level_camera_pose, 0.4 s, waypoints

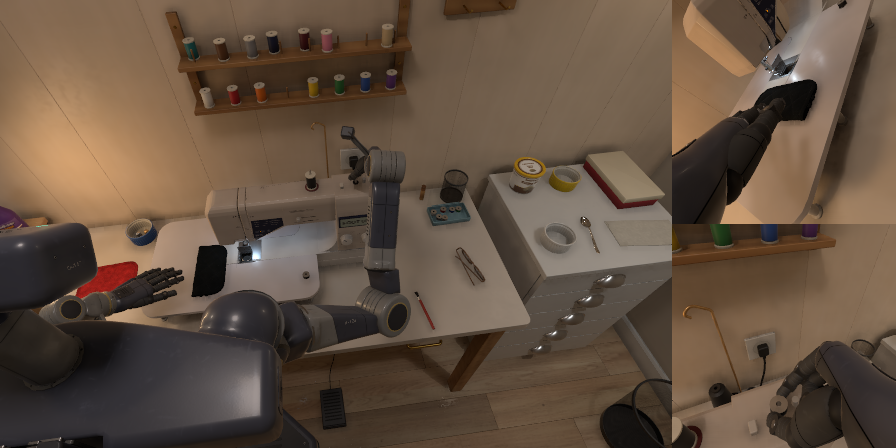R 26 659 721, -50 82 29, 52 2 85, 8, tips 15 31 124, 15 62 125, 7 45 64, -10 42 58, -22 41 52. L -526 907 476, 5 99 15, -61 15 -78, 29, tips 56 -104 74, 27 -144 97, 4 -153 101, -18 -145 98, -40 -123 85. Base. Camera 1749, -3 77 64, 100 4 0
R507665430450582529552502585008t500500500i500500500m500500500r500500500l500500500 L368727369505599515439515422029t500500500i500500500m500500500r500500500l500500500 B500500500

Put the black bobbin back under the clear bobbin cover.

R502661420450582529553502585000t501506499i501494498 Li500501501
